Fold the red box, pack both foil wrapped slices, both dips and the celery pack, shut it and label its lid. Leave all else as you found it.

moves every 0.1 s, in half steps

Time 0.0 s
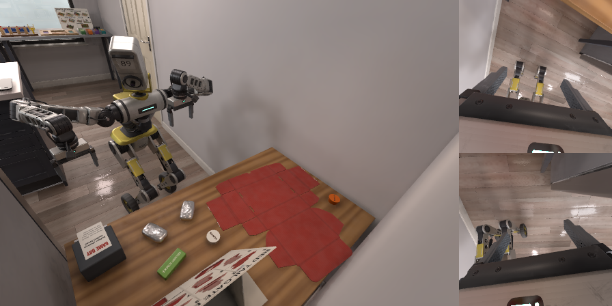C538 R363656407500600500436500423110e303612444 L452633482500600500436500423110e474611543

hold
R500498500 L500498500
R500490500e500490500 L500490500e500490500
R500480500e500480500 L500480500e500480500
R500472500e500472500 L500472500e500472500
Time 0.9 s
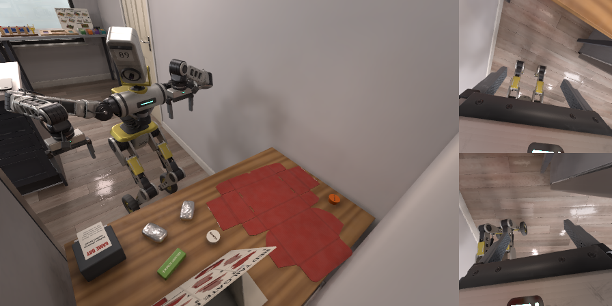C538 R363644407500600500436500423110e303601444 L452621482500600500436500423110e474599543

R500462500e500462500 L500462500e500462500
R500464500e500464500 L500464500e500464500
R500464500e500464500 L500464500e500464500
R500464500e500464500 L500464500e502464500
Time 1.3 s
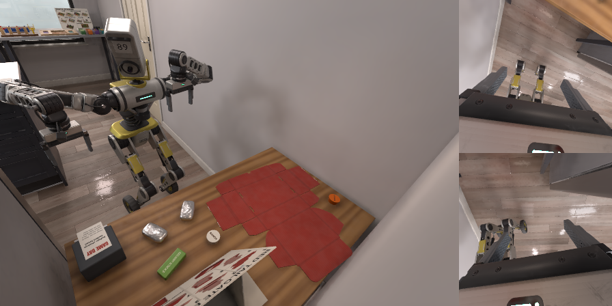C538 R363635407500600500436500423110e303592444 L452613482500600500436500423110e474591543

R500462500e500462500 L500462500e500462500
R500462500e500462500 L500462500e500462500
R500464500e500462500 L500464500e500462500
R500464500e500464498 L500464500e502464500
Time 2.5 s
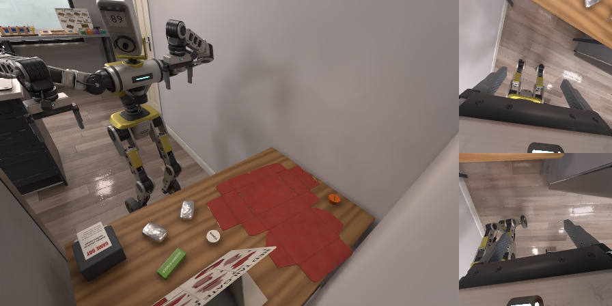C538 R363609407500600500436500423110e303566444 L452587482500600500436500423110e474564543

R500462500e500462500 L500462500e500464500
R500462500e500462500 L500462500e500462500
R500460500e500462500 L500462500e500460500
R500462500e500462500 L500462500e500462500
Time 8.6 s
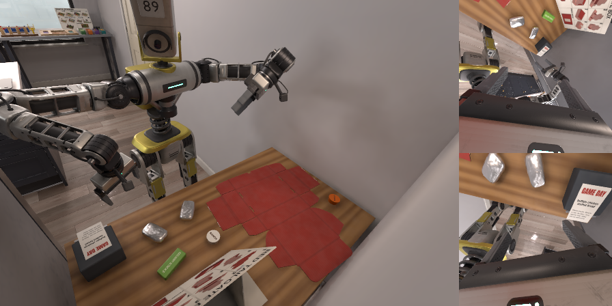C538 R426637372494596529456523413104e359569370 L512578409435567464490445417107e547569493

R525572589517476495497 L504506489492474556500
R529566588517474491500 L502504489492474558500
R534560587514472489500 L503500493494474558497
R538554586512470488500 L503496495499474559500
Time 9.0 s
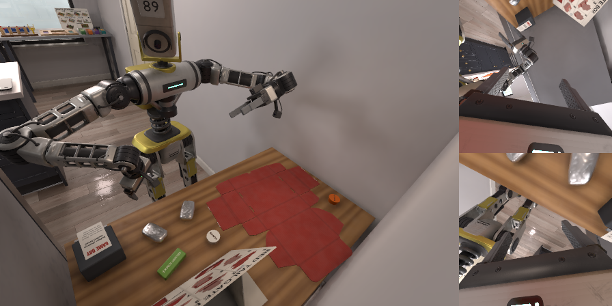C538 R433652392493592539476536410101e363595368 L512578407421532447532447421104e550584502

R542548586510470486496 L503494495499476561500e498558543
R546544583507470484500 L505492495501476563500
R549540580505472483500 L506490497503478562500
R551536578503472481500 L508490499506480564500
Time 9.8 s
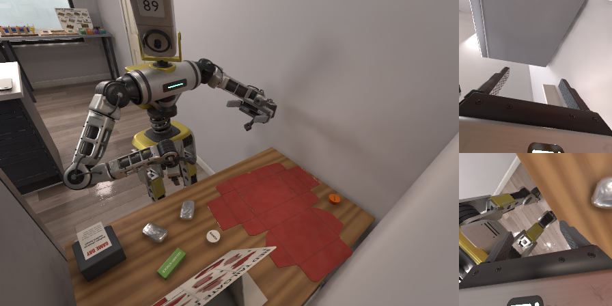C538 R457667426502592540526538411093e388632378 L517574405447467422578517440101e544610517

R565518563494480479496 L528502499513484573500
R566516561492484479500 L532508498513484573500
R568512559490486477500 L536516499515486572497
R569510556488490480500 L541524501518486574500
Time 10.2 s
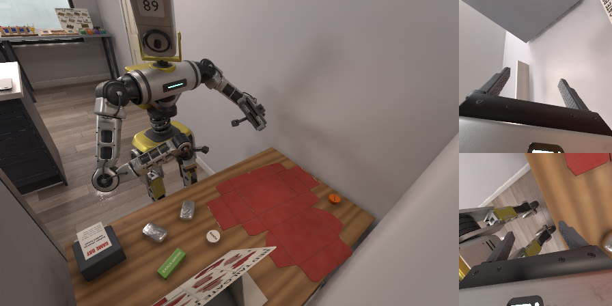C538 R472670440512593534543526414089e403640386 L525577405480456413560565453098e536623521

R569508552486492480497 L543532500518486574500
R566504551487494482500 L543542502518486574500
R564502549485496483500 L544550506520486574500
R559502546483498485500 L544558508522484573500e442552496
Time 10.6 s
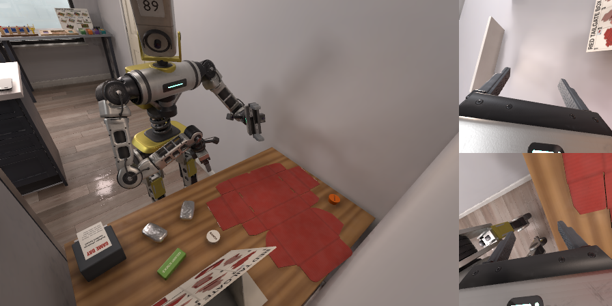C538 R486672451523594524549510413086e419644394 L535587406513468406517594470098e525635523

R555502543483500487500 L543568510521482571503e439550489
R552500541481502487500 L542576517523482569500e439544491
R548498538480502490500 L541580523523480569495e445534490
R543498533480502491500 L538584528523478567500e453528488
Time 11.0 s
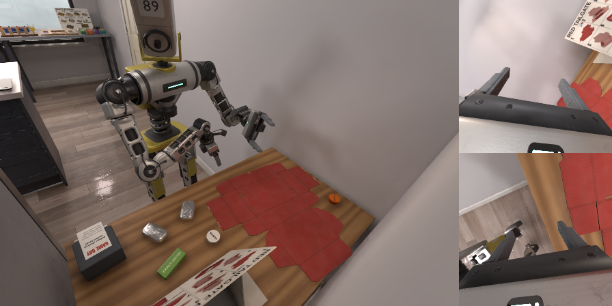C538 R498672460531595509548493413086e432644404 L544604411537498407468594485096e512644521

R538498530480504491500 L534588532523478567500e459522487
R531498527478506492500 L532590539524476565500
R527496524478506492500 L529590546525472560500
R524498518478506492500 L528588552525470560500
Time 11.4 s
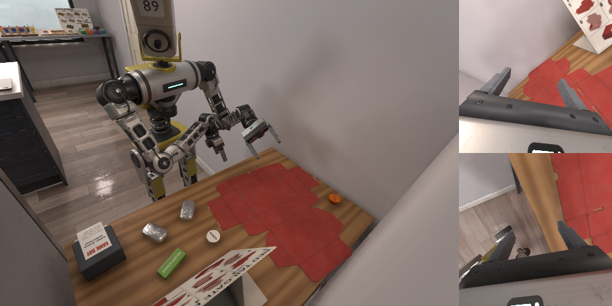C538 R505671465537593492544475413086e442642413 L550624420546535418429570490096e504648519

R519498515479506494500 L525588558525470558500
R515498516479506494500 L520584565525468556500
R512498512479506494500 L517578572524466554500
R510498508479506494500 L514570575524466551500
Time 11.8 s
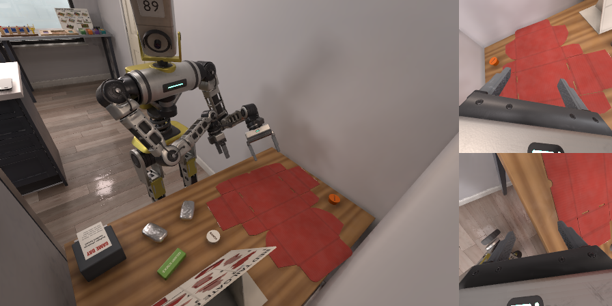C538 R508671468541588475538459417086e448639421 L555642435542567439409537479096e502649518

R507500507479504494500 L512564575525466548500e500500490
R505500503480504493500 L508556578523466547500e504500487
R502500502482504493500 L506548576522466545500e508498490
L502540575522466543500
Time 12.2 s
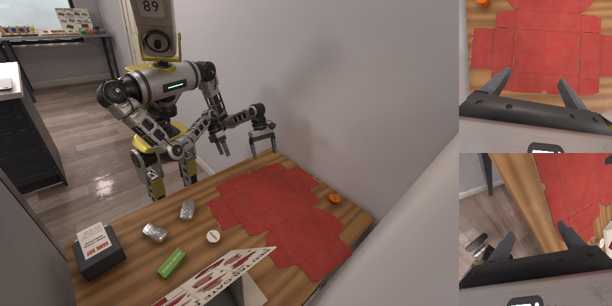C538 R509671469544581461533445423086e451637427 L556654452526588461410509458096e503649516

L499534569519470537500
R500500500500500500500 L500520543512482522500
L501506514505494507500
hold
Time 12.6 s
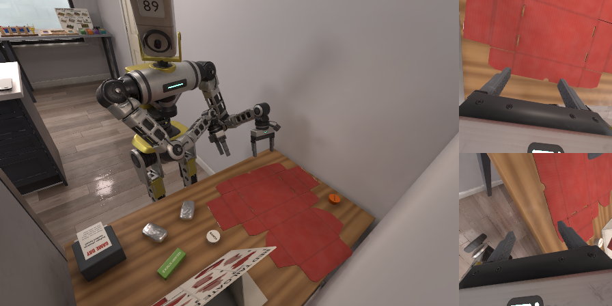C538 R509671469544581461533445423086e451637427 L556658460517594471414500448096e504648516

hold
R500502500 L524524467502500502500
R500504500 L547550436505500503500
L554558427507500503500
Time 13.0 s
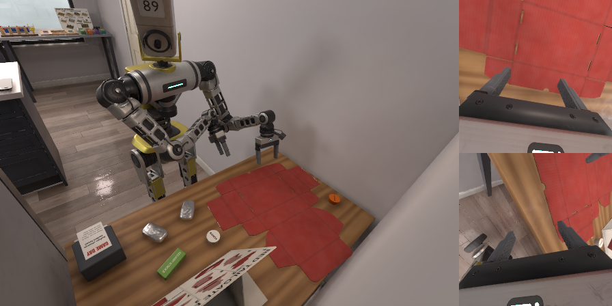C538 R509671469544581461533445423086e451637427 L563665451516595473414499448096e507647511

R500504500 L552556427507500503500
R498504500 L550556430507500503500
R500504500 L552558429507500503500
R500504500 L552556429507500503500
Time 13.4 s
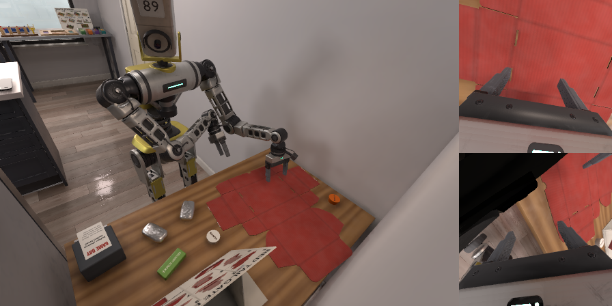C538 R509672469544581461533445423086e451638427 L574678436512597479415500448096e515641498

R500504500 L548552432504500501500
R500504498 L530540456502500500500
R500504498 L509528484
R500504500 L502524498
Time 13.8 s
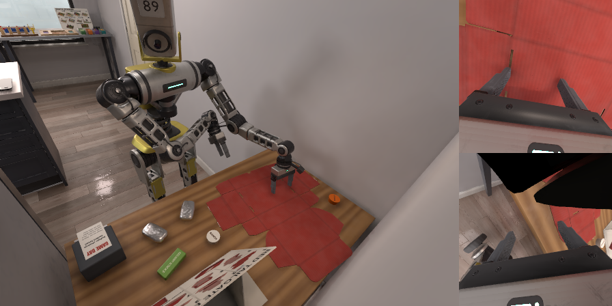C538 R509673469544581461533445423086e451638427 L580686428512597481415500448096e520634488

R500504500 L500522500
R500504500 L500514498500500500500
R500504500 L498508500
R502504498 L491508508
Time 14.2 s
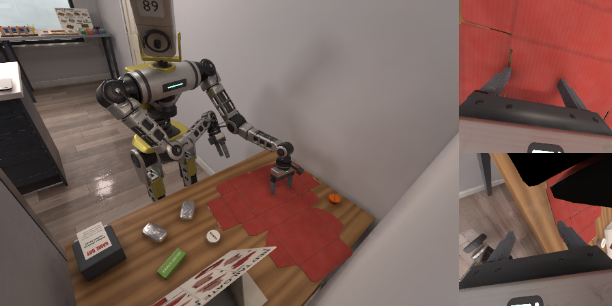C538 R509674469544581461533445423086e451638427 L580687428512597480415500448096e520634487

R502504498 L483508517
L478508524
R500502500 L478508526
R500504500 L481508528
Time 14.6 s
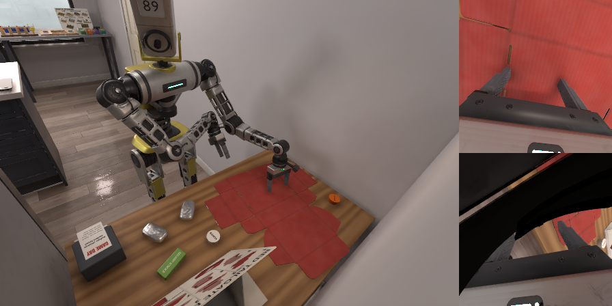C538 R509674469544581461533445423086e450638427 L576687432512597480415500448096e517638492

R500504500 L479508528
R500504500 L479508528
R502504500 L478508526
R502504500 L480508526
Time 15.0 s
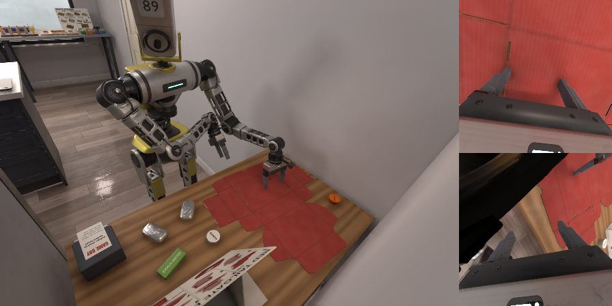C538 R509675468544581461533445423086e450638427 L572687437512597480415500448096e513642497

L480508526
R500504500 L478508526
R500504500 L478508526
R500504500 L478508526
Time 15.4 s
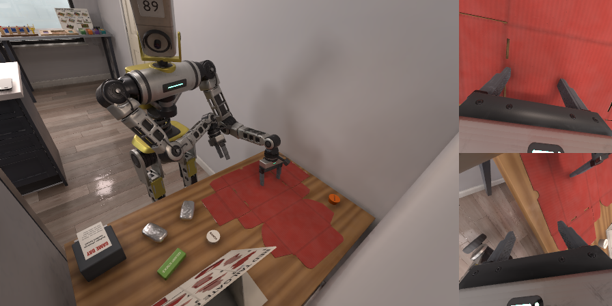C538 R509676469544581461533445423086e450638427 L568687442512597480415500448096e510645502

R500504500 L480508526
R500504500 L480508526
R500504500 L480508526
R500504500 L478508526
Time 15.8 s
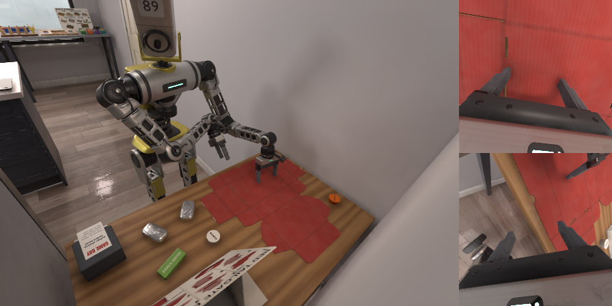C538 R509677469544581461533445423086e450639427 L564687447512597480415500448096e507647507

L478508526e477510518
R502504500 L478506526
R502504500e508494497 L478506526
R500504500e509494494 L480506526
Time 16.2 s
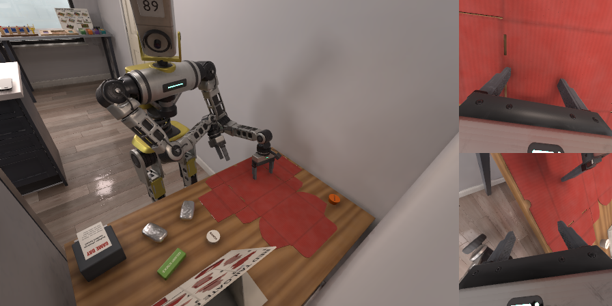C538 R509678468544581461533445423086e450638427 L559687452512597480415500448096e502649512

R500504500 L480508524
R500504500 L478508524
R500504500 L478506526
L487506519
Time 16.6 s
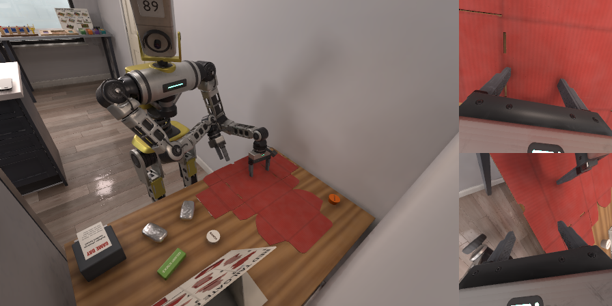C538 R509679468544581461533445423086e451638426 L555687457512597480415500448096e499650516

hold
hold
L505496495502484502500
L514486487502472502500
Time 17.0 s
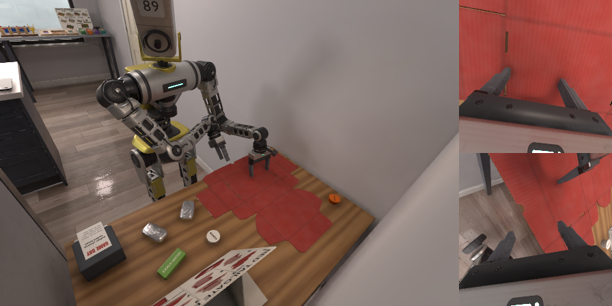C538 R509679468544581461533445423086e450638426 L556687456513598482419500441096e498650516

L528486475500480500500
L539494468
L528510476
L510520490
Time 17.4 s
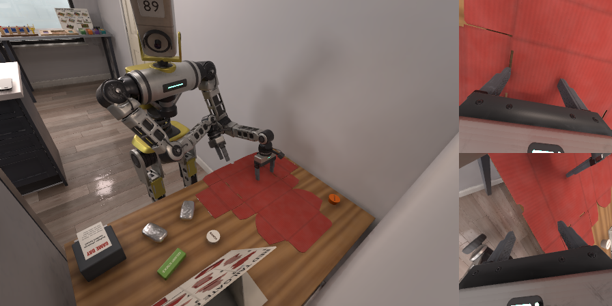C538 R509679468544581461533445423086e450638426 L562687451514598483423500437096e503649509

R500500500 L502516498
hold
L493506505
L486506511
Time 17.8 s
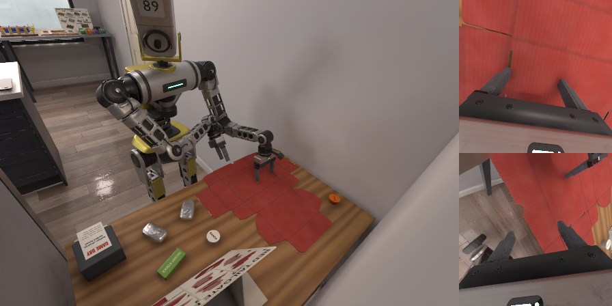C538 R509679468544581461533445423086e450638426 L562687451514597482423500437096e503649509

L481506516
L481506518
L481506518
L483506515
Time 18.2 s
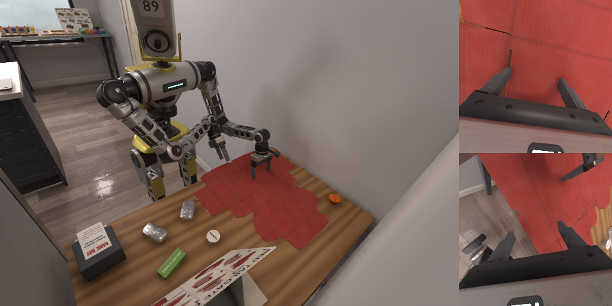C538 R509679468544581461533445423086e450638426 L558687454515597482423500437096e499650512

L488506510
hold
hold
R489512474500484500500 L498510502
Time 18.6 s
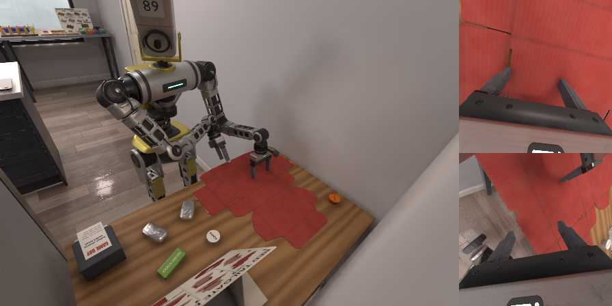C538 R509679468545581462534445423086e450638426 L557687455515597482423500437096e498650513

R481526451498470500500 L498514500
R493536452500478500500
R513540469500492502500
R520542476
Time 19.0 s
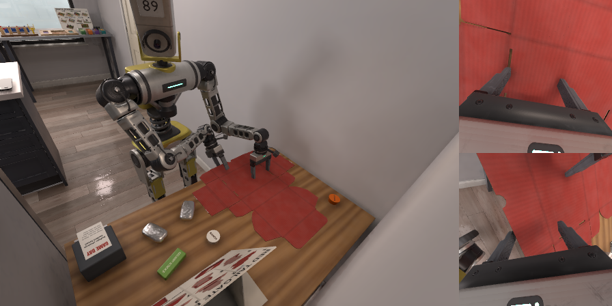C538 R508687459549581468544445429086e446639414 L557687455515597482423500437095e499650513

R518536478500500500500
R512504486 L500514500
R505470495500500500491
R502456498
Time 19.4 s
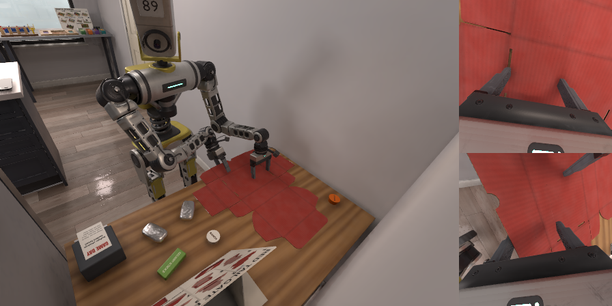C538 R510686456549581468544445429078e446639412 L557687455514597482423500437095e499650513

R505452495500500500476
R511448492504500501500
R518448488507500505490e519480480
R527460483517496513500
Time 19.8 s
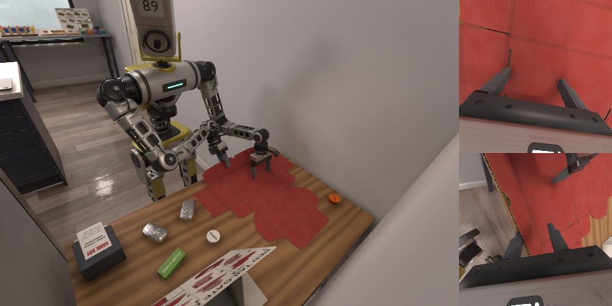C538 R512676455546584472547450428048e449636409 L558687454515597482423500437095e499650513

R534474477526494522495
R538486473529492523500
R542494472528492521497
R543502470526494520500
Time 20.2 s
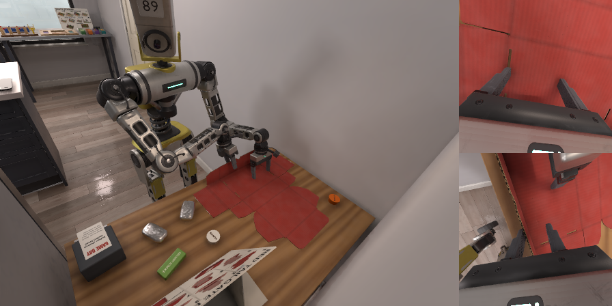C538 R519673449531595494559476423042e451633404 L558687454515597482423500437095e499650513

R541508468524496520500
R537518467521496516500
R531520472518496511492
R506512499511498506500
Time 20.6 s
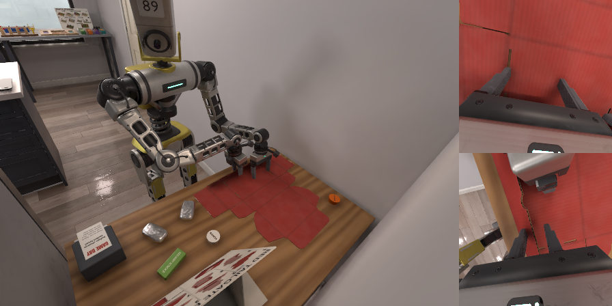C538 R525676444520598509563495423034e453630402 L558687454515597482423500436095e499650513

R481500528505500503485
R467506541
R471520540500500500494
R488540535503500495500
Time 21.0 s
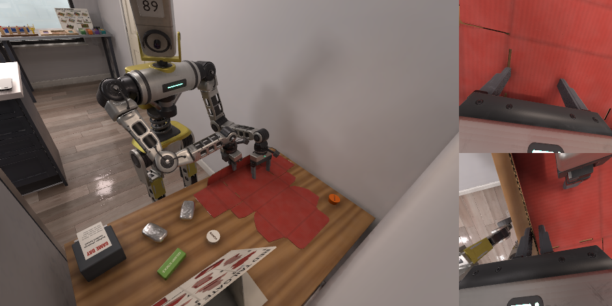C538 R519678452519597511563496423014e451633404 L558687454515597482423500436095e499650513

R507550525507500493497
R509534515
R503512508502500498488
R499500504
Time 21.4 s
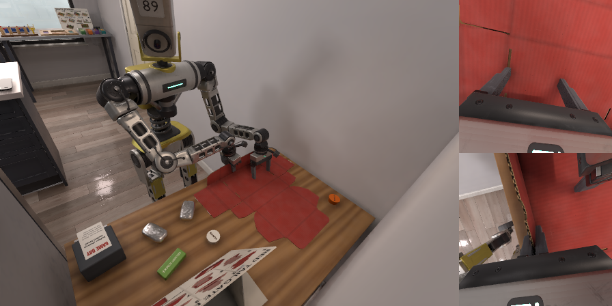C538 R520684455522597514564496423003e449635407 L558687454515597482423500436095e499650513

R498500502
hold
hold
hold
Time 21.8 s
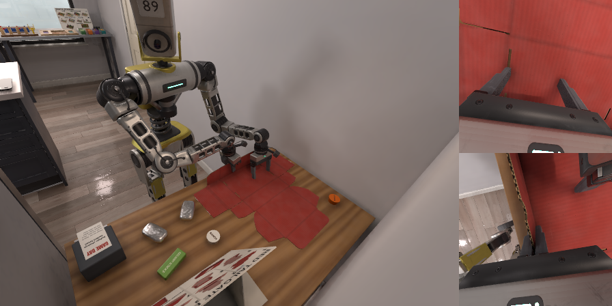C538 R520684456522597513564496423003e449635407 L558687454515597482423500437095e499650513

L499470508502500502468
L508426513503498504460
L534406508498498500460
L553412502496500501471
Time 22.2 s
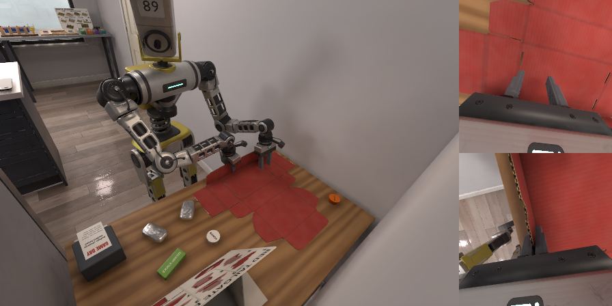C538 R520684456522597513563496423003e449636407 L562672456514597482423499436031e504648511

L571424499492500499500
R500498500 L581436497490498500486
R498480498508500490500 L583440497487498498500
R495458497517500483500 L585440498487500498487
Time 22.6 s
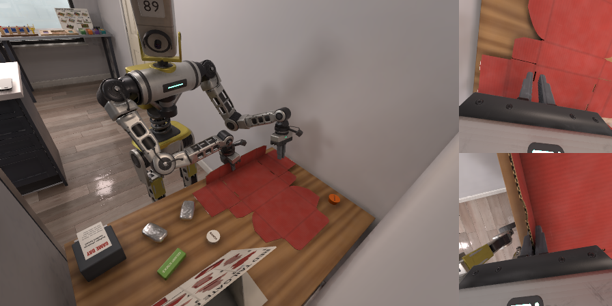C538 R520681455527595517563496423003e447636405 L580658455514595474424494436000e518640506

R493448493520500478500 L589448496487500498500
R490448492518500478500 L593464495487500498500
R491460494515500483500 L593500499488500502500
R495476497510500488500 L586532500491498504500
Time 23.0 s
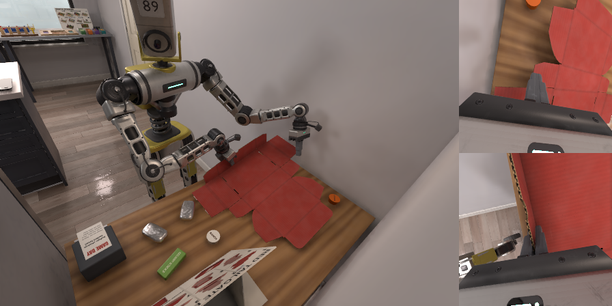C538 R518671454540587528563496422003e439638398 L601653455513593465424487437000e531629502

R498490498 L549550499
R500498500 L511556496
L492560491500500498500
L490554492
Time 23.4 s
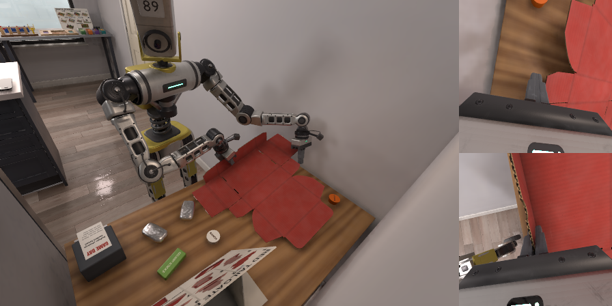C538 R518670454541587529563496422003e438638397 L604665454513592464424486436000e532627501

L488524488
L481492485
R500506502500500502500 L481472485
R503514504497500505500 L481472485
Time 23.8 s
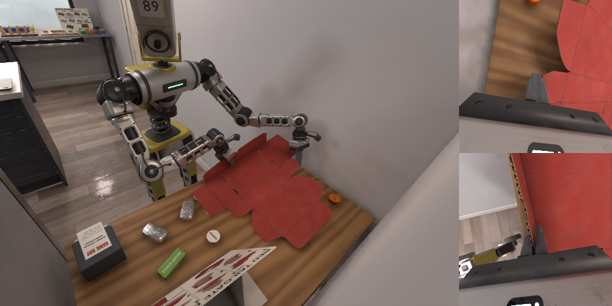C538 R518671454539588528563497422003e438638398 L600663451514592464424486436000e530630501

R509528506492500510500 L479498484502500500500
R512540508487500517500 L476526482504500497500
R511544506485500517500 L471540477505500495500
R507542505487500517500 L464544472505502493500e463528488
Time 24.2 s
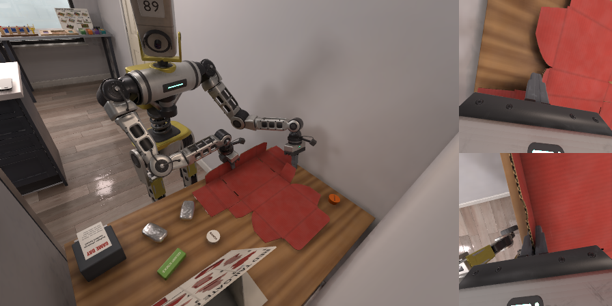C538 R520680455527595517563496422003e445637403 L594668446516593467424491436000e526633500

R505532503490500512500 L456536470e461528487
R502522502495500507500 L452528470e466526492
R502512502498500502500 L453522468505500495500
L455520466512500488500
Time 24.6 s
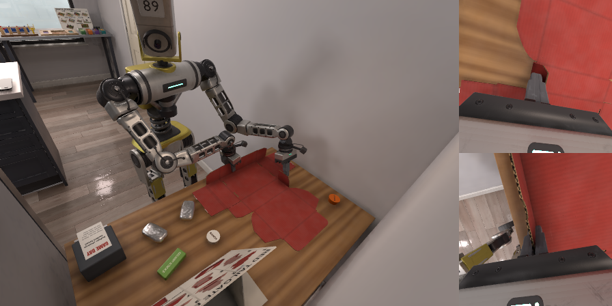C538 R520684456522597513563496422003e449636407 L584674439520593470423496436000e517639497

L461526466
L466538472
L474544478500500500500
L481544485
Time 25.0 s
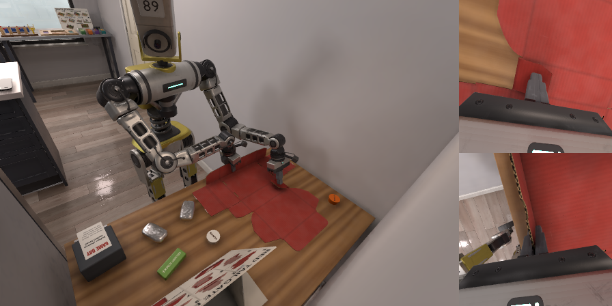C538 R520684456522597513563496422003e449636407 L577683433523593472423500436000e511642496

L490528492
L496504499
L490462512
L480428526502502502500
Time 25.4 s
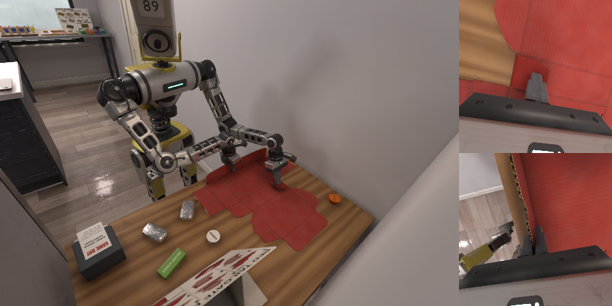C538 R520684456522597513563496422003e449636407 L575679435523593472423500436000e510643496

L477422541508512501500
L477434549510522500500
L486460535508518501500
hold
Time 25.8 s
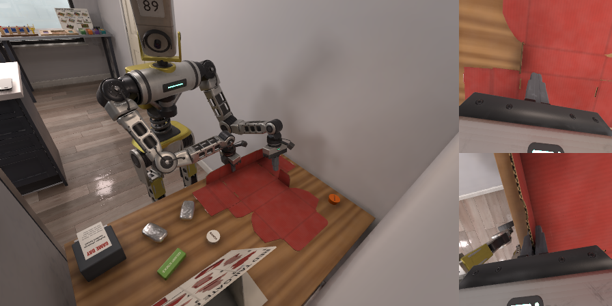C538 R520684456522597513563496422003e449636407 L571667442520595475416504445000e512644502

hold
hold
hold
L493482538510528498500
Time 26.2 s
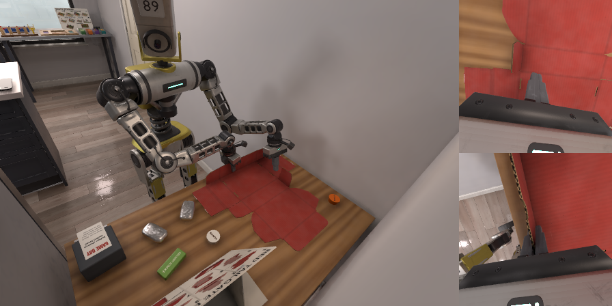C538 R520684456522597513563496422003e449636407 L571667443519595476415504448000e512643501

L486466578520554496500
L483466595522564496500
L481474595524570496500e529480592
L479486595524574496500e537460621
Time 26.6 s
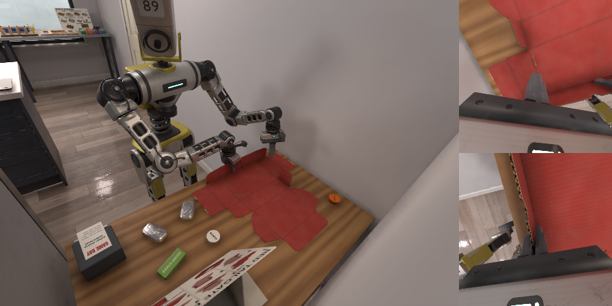C538 R520684456522597513563496422003e449636407 L567660463513598484401513497000e518641518

L475500598522578496500e539434645
L471510599522578498500e529418645
L470512599522578498500e508422623
L471514599520578498500e489430606
